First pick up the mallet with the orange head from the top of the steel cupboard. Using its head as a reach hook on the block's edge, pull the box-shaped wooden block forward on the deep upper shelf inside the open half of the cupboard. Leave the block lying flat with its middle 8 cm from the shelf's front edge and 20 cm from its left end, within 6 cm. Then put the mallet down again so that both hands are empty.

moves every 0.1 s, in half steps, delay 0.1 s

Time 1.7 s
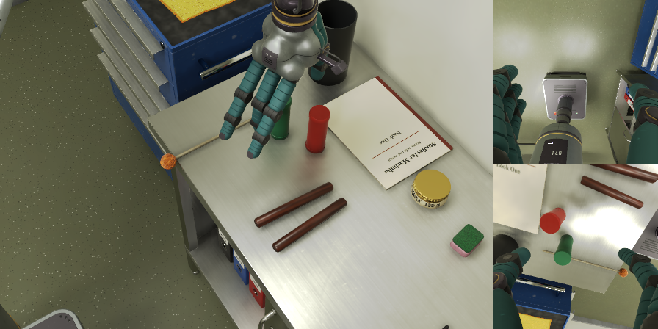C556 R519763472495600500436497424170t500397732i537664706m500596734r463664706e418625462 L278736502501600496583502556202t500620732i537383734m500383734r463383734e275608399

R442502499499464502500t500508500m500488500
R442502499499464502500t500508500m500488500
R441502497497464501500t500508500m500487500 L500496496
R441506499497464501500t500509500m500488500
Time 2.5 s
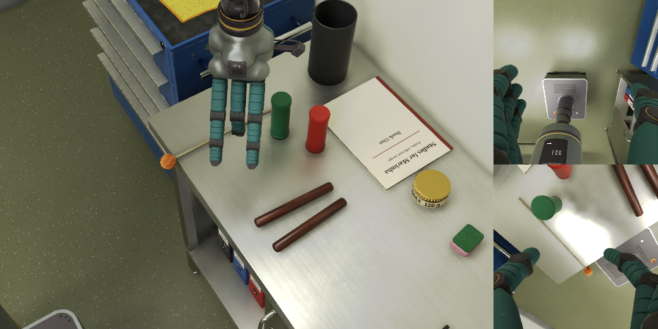C556 R493767473497600496492496400119t500417732i537664706m500564734r463664706e407610453 L278736502501600496583502556202t500620732i537383734m500383734r463383734e275608399

R443516498499464502500t500511500m500488500
R443520498499464502500t500511500m500488497
R442534499499466502500t500510500m500488490
R445554498499466502500t500511500m500489485
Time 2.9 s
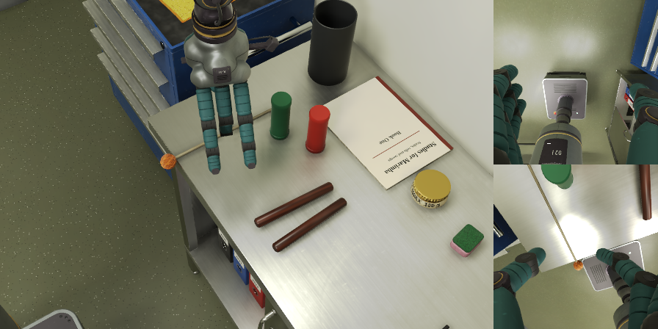C556 R480772473498600495520496402093t500428732i537664706m500549733r463664706e404605448 L278736502501600496583502556202t500620732i537383734m500383734r463383734e275608399

R449572500499468502500t500511500m500488480
R453582499500472500500t500512500m500490486
R460576498500476500500t500512500m500490492
R466562493502480501500t500512494m500491498
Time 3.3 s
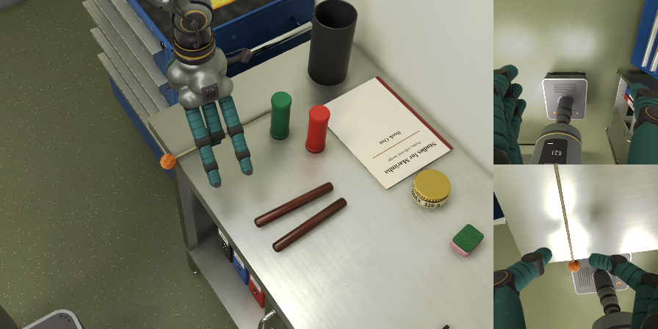C556 R470790474499600493543494410065t500441732i537664706m500534712r463664706e407610452 L278736502501600496583502556202t500620732i537383734m500383734r463383734e275608398

R474546494504486501500t500513487m500494499
R482532495503490499500t500512482m500495499
R491518496t500512481
R494504498502500501500t500510487m500498500
